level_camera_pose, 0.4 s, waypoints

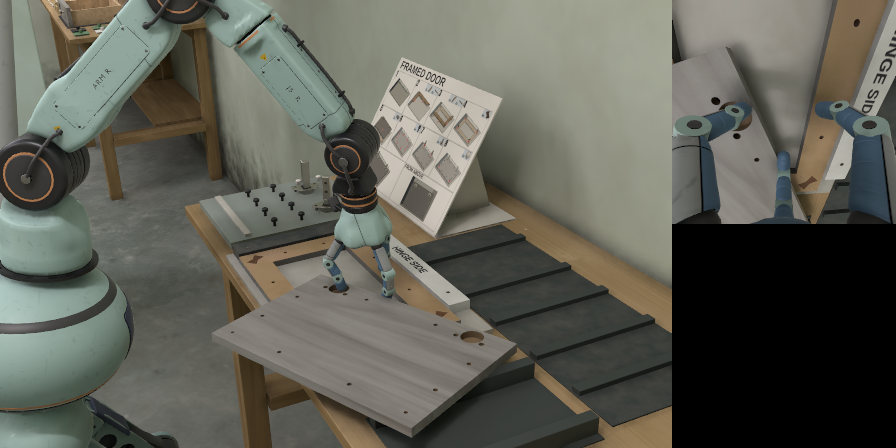R 22 672 1244, 8 99 11, 100 -8 0, 81, tips 0 -49 147, 41 24 146, -42 24 147. Base. Camera 699, -2 41 91, 100 5 0
R505668561508599511600492500081t500500500i500500500m500500500 B500500500

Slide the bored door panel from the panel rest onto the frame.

R507668563508599512599493493078t500509499i500501500m490492499
